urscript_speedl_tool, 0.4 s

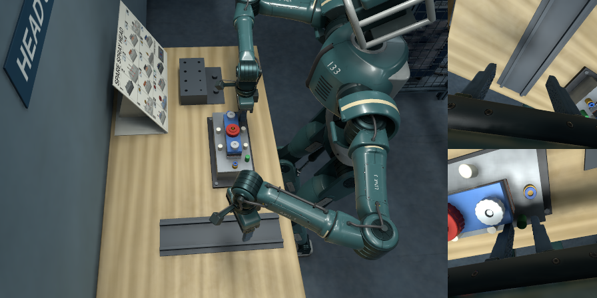R 115 1079 879, 0 100 0, -9 0 100, 28. L 92 1007 438, 0 100 0, -38 0 93, 80. Base. Camera 1179, 4 83 56, 100 -5 0

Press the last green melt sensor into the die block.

speedl(in_tool([0.019, 0.039, -0.112, 0.00, 0.00, 0.00]), a=5) # right
rq_move(97) # right
speedl(in_tool([0.000, 0.000, 0.000, 0.00, 0.00, 0.00]), a=5) # left
rq_move(70) # left
set_base([0.000, 0.000, 0.000])
